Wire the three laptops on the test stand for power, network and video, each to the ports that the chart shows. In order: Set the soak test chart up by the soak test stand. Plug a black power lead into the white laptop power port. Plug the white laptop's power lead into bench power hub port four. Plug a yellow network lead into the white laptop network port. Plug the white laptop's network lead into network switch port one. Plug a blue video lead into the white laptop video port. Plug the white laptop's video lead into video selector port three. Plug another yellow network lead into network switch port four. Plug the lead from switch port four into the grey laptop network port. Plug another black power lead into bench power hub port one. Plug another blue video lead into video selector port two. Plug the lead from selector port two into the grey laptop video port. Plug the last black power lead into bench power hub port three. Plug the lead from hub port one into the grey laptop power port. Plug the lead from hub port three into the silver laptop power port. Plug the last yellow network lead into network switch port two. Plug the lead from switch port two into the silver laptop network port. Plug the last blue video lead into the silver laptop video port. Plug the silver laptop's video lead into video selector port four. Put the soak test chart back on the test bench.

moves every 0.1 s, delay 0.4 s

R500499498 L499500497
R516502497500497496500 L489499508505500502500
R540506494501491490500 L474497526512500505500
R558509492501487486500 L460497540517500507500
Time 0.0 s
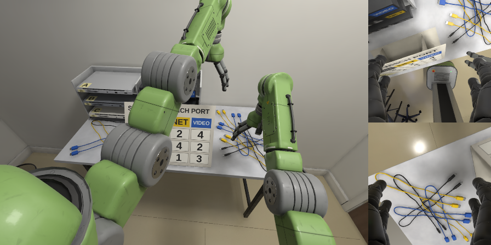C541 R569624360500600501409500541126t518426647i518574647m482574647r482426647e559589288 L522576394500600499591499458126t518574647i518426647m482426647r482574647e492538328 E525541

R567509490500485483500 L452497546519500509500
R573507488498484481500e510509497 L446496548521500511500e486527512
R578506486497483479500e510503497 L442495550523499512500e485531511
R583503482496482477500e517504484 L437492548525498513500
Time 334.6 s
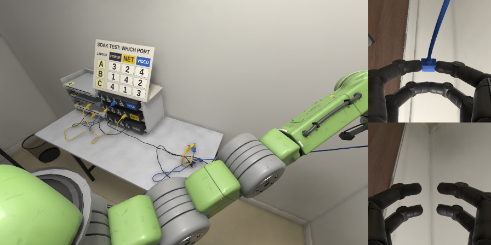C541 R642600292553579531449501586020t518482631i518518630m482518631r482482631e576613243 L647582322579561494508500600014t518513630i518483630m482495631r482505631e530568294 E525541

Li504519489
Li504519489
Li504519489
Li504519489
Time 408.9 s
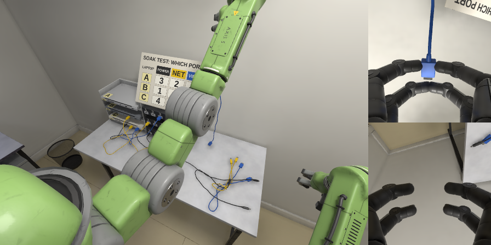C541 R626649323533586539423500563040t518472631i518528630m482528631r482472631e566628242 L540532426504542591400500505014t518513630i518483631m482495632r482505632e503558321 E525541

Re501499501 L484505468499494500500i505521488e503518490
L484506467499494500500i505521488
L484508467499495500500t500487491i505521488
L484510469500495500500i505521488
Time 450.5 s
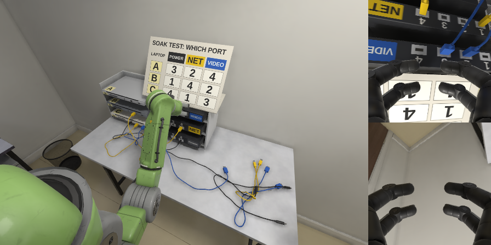C541 R646611289553579531449500586040t518472631i518528630m482528631r482472631e572618237 L493615405515563576402499521027t518522631i518478630m482479631r482522631e467624299 E525541

L537535470493495501500
L537537469493495501500
L538539468493495500500
L537539468493495500500
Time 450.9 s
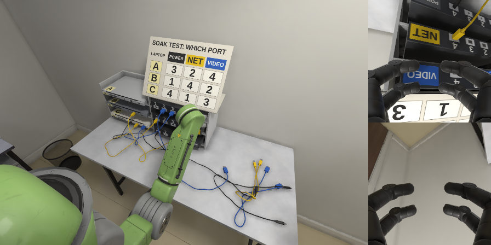C541 R646611289553579531449500586040t518472631i518528630m482528631r482472631e572618237 L511626394507567574401499510027t518522631i518478630m482479631r482522631e475627291 E525541

L536537470493496500500
L537536470493496499500
L538536470493495499500
L536534471494495499500
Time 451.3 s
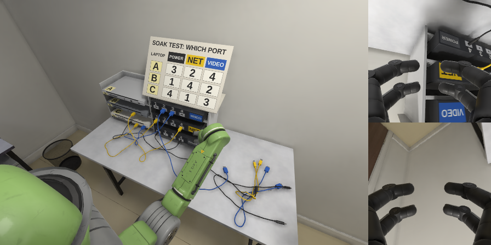C541 R646611289553579531449500586040t518472631i518528630m482528631r482472631e572618237 L527643381501574567400499502027t518522631i518478630m482479631r482522631e481630285 E525541

L532530472494496499500e518501499
L524522478495497499500
L515514486
L507506494
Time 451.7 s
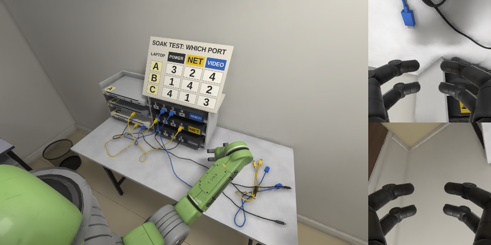C541 R646611289553579531449500586040t518472631i518528630m482528631r482472631e572618237 L544659368496580560400499495027t518522631i518478630m482479631r482522631e487630283 E525541

L501502498499500499500
hold
L498499500
hold
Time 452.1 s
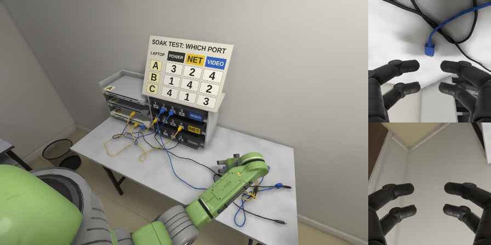C541 R646610289553579531449500586040t518472631i518528630m482528631r482472631e572617237 L553667360494583555400499491027t518522631i518478630m482479631r482522631e493629282 E525541

hold
L498499500
L497499501
hold
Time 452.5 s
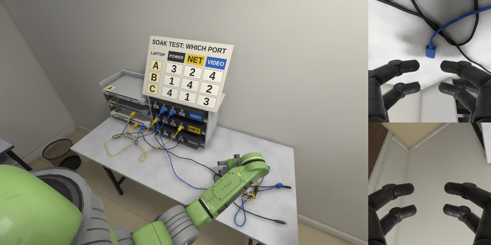C541 R646610289553579531449500586040t518472631i518528630m482528631r482472631e572617237 L553667360494583555400499491027t518522631i518478630m482479631r482522631e493629282 E525541

L498500500
hold
hold
L498503502504500501500
L498508505508499501500
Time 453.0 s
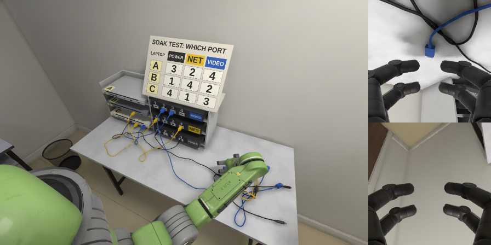C541 R646610289553579531449500586040t518472631i518528630m482528631r482472631e572617237 L553667360495583555400500491027t518522631i518478630m482479631r482522631e493629282 E525541

L498513507514499501500
L498516509518500501500
L498519509518500502500
L498518508515500501500
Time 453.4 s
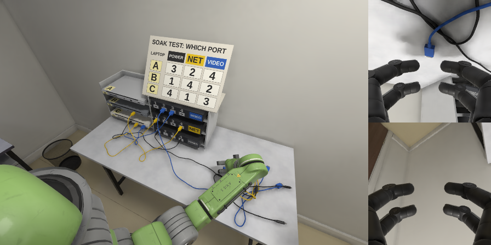C541 R646610289553579531449500586040t518472631i518528630m482528631r482472631e572617237 L552668361494582557400499491027t518522631i518478630m482479631r482522631e493630282 E525541

L499516505509500500500
L499514502504500500500
L499510501502500500500
L498506500
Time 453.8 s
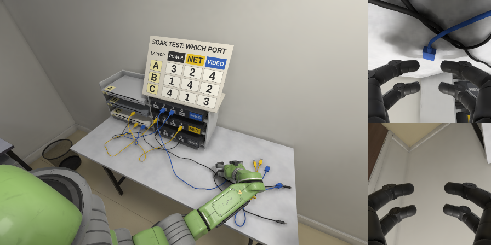C541 R646610289553579531449500586040t518472631i518528630m482528631r482472631e572617237 L552675366491566575401499489027t518522631i518478630m482479631r482522631e491635279 E525541

L498504500
hold
hold
hold
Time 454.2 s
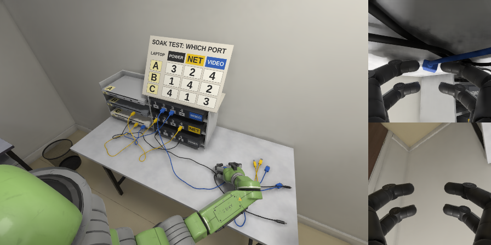C541 R646610289553579531449500586040t518472631i518528630m482528631r482472631e572617237 L552680367490561579401499489027t518522631i518478630m482479631r482522631e491636278 E525541

Li500500501
Lt500494500i500504500m500505500r500495499
hold
L498503501i500505500m500505500r500495500
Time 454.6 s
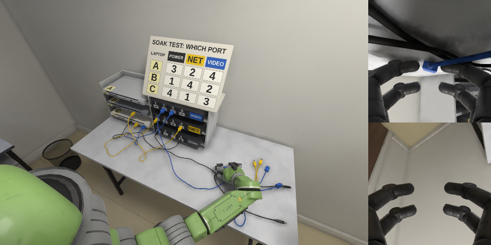C541 R646610289553579531449500586040t518472631i518528630m482528631r482472631e572617237 L552680367491561579401499489027t518522630i518478630m482479631r482522631e491636279 E525541

Li500504501m500505500r500495500
Lt500498500i500504501m500505500r500495500
Lt500498501i500504501m500505500r500495500
Lt500497500i500505500m500505500r500495500
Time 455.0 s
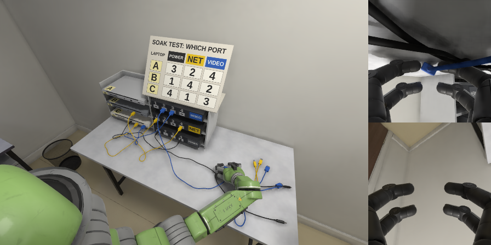C541 R646610289553579531449500586040t518472631i518528630m482528631r482472631e572617237 L552680367491561579401499489020t518517630i518481630m482483631r482518630e491636278 E525541

Lt500496500m500505500r500495500
Lt500496500i500505500m500505500r500495500
Lt500496501i500504501m500505500r500495500
L498503499t500496501i500504501m500505500r500495500
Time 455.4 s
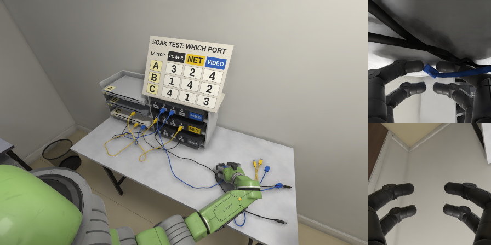C541 R646610289553579531449500586040t518472631i518528630m482528631r482472631e572617237 L552680368491561579401499489015t518515630i518484630m482488631r482513630e491636279 E525541

Lt500496501i500505501m500505500r500495500
Lt500496500i500505500m500506499r500494499
Lt500495500i500505500r500493499
L497502500t500495500i500505500
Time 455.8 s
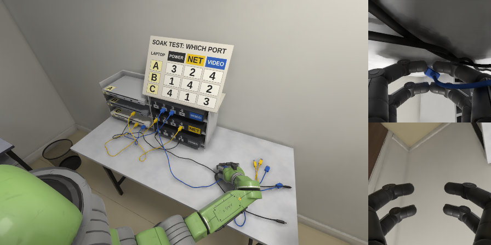C541 R646610289553579531449500586040t518472631i518528630m482528631r482472631e572617237 L552680368491561579401499489006t518511630i518489630m482493631r482507631e491636279 E525541

L497499500i500505500
L497495500t500495499i500506499
L497490500t500497499i500504499m500504497r500495497
L498486499t500495496i500509494m500511493r500489493
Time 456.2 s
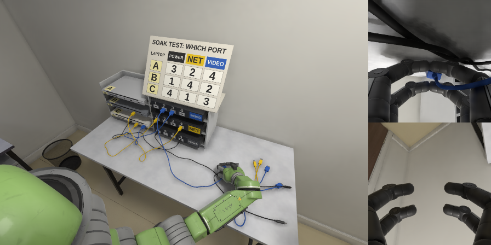C541 R646610289553579531449500586040t518472631i518528630m482528631r482472631e572617237 L552680368491561579401500489000t518506631i518493631m482494633r482506633e491636279 E525541

L499485499t500492494i500512491m500515490r500485490
L500487499
Li500512493
Lt500492494i500513492m500515490r500485490
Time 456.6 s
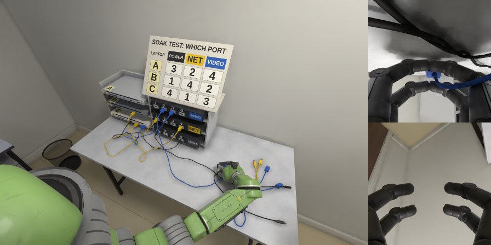C541 R646610289553579531449500586040t518472631i518528630m482528631r482472631e572617237 L551677367491561579401499489000t518505632i518493633m482494633r482505634e490636278 E525541

Lt500491493i500515490m500517488r500483488
Lt500490492i500516489m500519487r500481487
Lt500488491i500518487m500521485r500479485
Lt500487490i500520485m500523483r500478483
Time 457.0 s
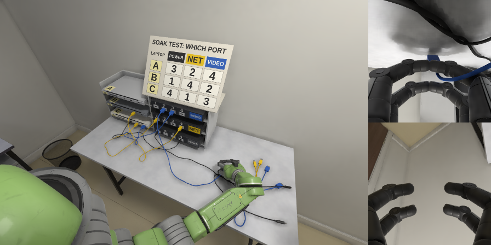C541 R646610289553579531449500586040t518472631i518528630m482528631r482472631e572617237 L552673367491561579401499489000t518505631i518494631m482494633r482505633e491636278 E525541

Lt500486489i500522484m500524481r500476481
hold
hold
Li500521485
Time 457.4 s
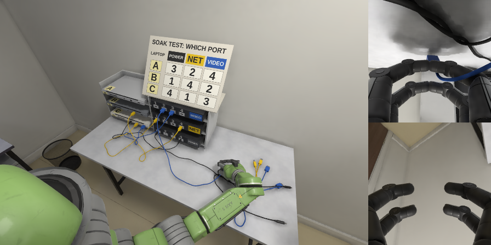C541 R646610289553579531449500586040t518472631i518528630m482528631r482472631e572617237 L552673367491561579401499489000t518504631i518494631m482494633r482505633e491636278 E525541

hold
hold
hold
Lt500488491i500519486m500522483r500478483
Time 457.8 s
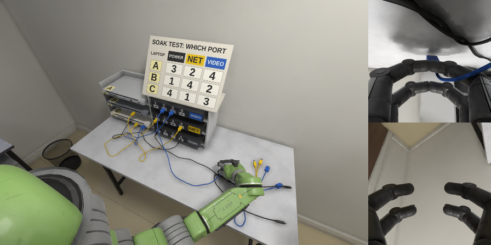C541 R646610289553579531449500586040t518472631i518528630m482528631r482472631e572617237 L552673367491561579401499489000t518504631i518494631m482494633r482505633e491636278 E525541

Lt500497495i500508492m500511490r500490490
Lt500510500i500492498m500493496r500507496
Lt501517501i500484500m500484498r500516498
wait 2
Lt500502500
Lt500500499
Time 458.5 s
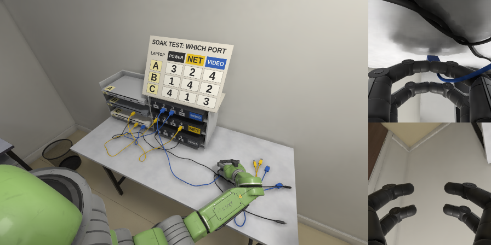C541 R646610289553579531449500586040t518472631i518528630m482528631r482472631e572617237 L552673367491561579401499489000t518507630i518494629m482494630r482506630e491636278 E525541

Lr500501500
hold
hold
hold
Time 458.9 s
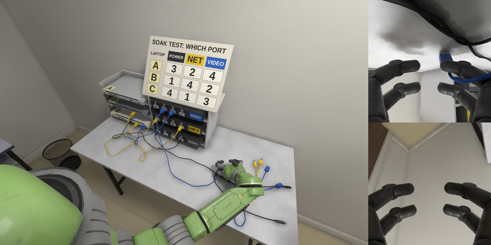C541 R646610289553579531449500586040t518472631i518528630m482528631r482472631e572617237 L552673367491561579401499489026t519522632i518479630m482479630r482521630e491636278 E525541

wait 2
L499498499
L499493498499500500500
L499489497496500499500
L499487494491500499500
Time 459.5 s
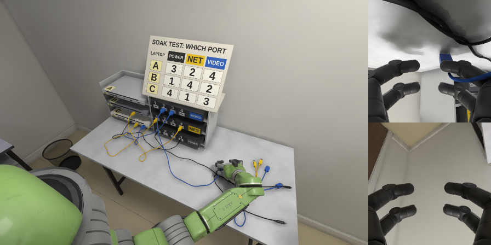C541 R646610289553579531449500586040t518472631i518528630m482528631r482472631e572617237 L552673367491561579401499489026t519521631i518479630m482478630r482521630e491636278 E525541

L499487491486500498500
L500491488482500498500
L501495488482500498500
L500497491486500499500
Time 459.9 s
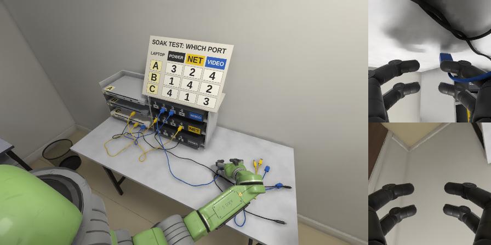C541 R646610289553579531449500586040t518472631i518528630m482528631r482472631e572617237 L552671366491564576401499489026t519521631i518479630m482478630r482521630e491635278 E525541

L499498494491500499500
hold
hold
hold
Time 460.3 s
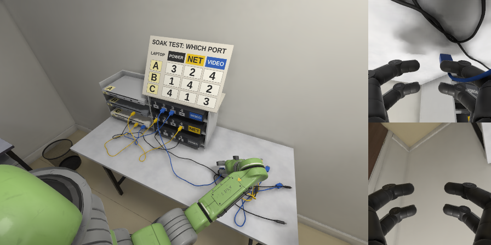C541 R646610289553579531449500586040t518472631i518528630m482528631r482472631e572617237 L552668362493579561401500490026t519521631i518479630m482478630r482521630e492631281 E525541

L499503500502499501500
L499506501504500501500
L499511502505500500500
L499513503507500500500
